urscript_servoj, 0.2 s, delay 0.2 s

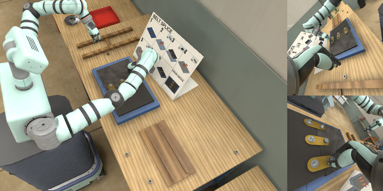R joints 99 15 -47 32 146 -126 -46, 588 16 913, 0 0 -100, -65 76 0, 6, tips 13 26 105, 13 52 106, 5 36 62. L joints 71 95 -40 112 144 -79 -6, 470 271 1004, -1 1 -100, -42 91 1, 0, tips 11 -41 102, 17 -35 103, 3 -39 104. Torso joints 159. Base. Camera 290 -717 1887, 25 50 -83, 90 -44 0
servoj([1.7250, 0.2680, -0.8259, 0.5579, 2.5512, -2.1959, -0.8093]) # right
rq_move(236) # right
set_thumb([0.013, 0.026, 0.105]) # right
set_index([0.013, 0.052, 0.106]) # right
set_middle([0.005, 0.036, 0.062]) # right
servoj([1.2452, 1.6628, -0.7057, 1.9553, 2.5120, -1.3768, -0.1055]) # left
rq_move(255) # left
set_thumb([0.011, -0.041, 0.102]) # left
set_index([0.017, -0.035, 0.103]) # left
set_middle([0.003, -0.039, 0.104]) # left
set_torso([0.159])
set_base([0.000, 0.000, 0.0000])

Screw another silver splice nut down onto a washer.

servoj([1.6954, 0.3031, -0.8283, 0.6406, 2.5142, -2.1212, -0.7606]) # right
rq_move(255) # right
set_thumb([0.014, 0.037, 0.101]) # right
set_index([0.015, 0.040, 0.102]) # right
set_middle([0.005, 0.036, 0.058]) # right
servoj([1.2463, 1.6617, -0.7060, 1.9554, 2.5112, -1.3776, -0.1037]) # left
set_thumb([0.014, -0.047, 0.099]) # left
set_index([0.017, -0.033, 0.102]) # left
set_middle([0.004, -0.037, 0.103]) # left
